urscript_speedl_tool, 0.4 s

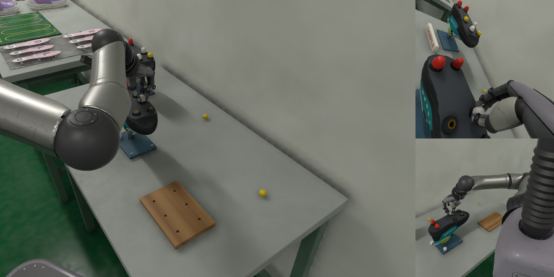R -170 433 752, 0 100 1, 48 -1 88, 10, tips 13 28 105, 20 49 105, 6 51 106, -9 34 54. Base. Camera 619, 1 61 80, 100 -2 0

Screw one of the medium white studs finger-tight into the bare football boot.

speedl(in_tool([-0.002, 0.001, 0.001, 0.00, -0.02, 1.98]), a=5)
rq_move(255)
set_thumb([0.000, 0.006, -0.004])
set_index([-0.002, -0.007, -0.001])
set_middle([-0.002, -0.004, -0.003])
set_ring([0.000, 0.000, -0.004])
set_base([0.000, 0.000, 0.000])
